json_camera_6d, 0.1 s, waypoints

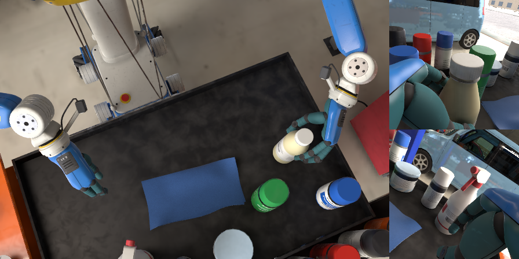R -215 122 955, 28 39 87, 40 78 -48, 13, tips 15 27 125, 15 67 125, 6 43 74. L 246 30 1004, -74 37 56, -26 -93 26, 53, tips 16 -16 124, 21 -84 128, 4 -83 126. Base. Camera 2013, 1 -28 -96
{"right": {"position": [-0.215, 0.122, 0.955], "rotation": [0.870, -0.490, -0.064, 0.404, 0.779, -0.480], "gripper": 0.013, "thumb": [0.015, 0.027, 0.125], "index": [0.015, 0.067, 0.125], "middle": [0.006, 0.043, 0.074]}, "left": {"position": [0.246, 0.030, 1.004], "rotation": [-0.617, -0.048, -0.786, -0.262, -0.929, 0.263], "gripper": 0.053, "thumb": [0.016, -0.016, 0.124], "index": [0.021, -0.084, 0.128], "middle": [0.004, -0.083, 0.126]}, "base": [0.000, 0.000, 0.000]}

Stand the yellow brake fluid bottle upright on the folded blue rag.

{"right": {"position": [-0.216, 0.121, 0.954], "rotation": [0.870, -0.489, -0.065, 0.403, 0.781, -0.477], "gripper": 0.013, "thumb": [0.015, 0.027, 0.125], "index": [0.015, 0.066, 0.125], "middle": [0.006, 0.043, 0.074]}, "left": {"position": [0.236, 0.022, 0.975], "rotation": [-0.618, -0.050, -0.785, -0.261, -0.928, 0.265], "gripper": 0.038, "thumb": [0.016, -0.038, 0.119], "index": [0.021, -0.082, 0.128], "middle": [0.005, -0.064, 0.121]}, "base": [0.000, 0.000, -0.001]}
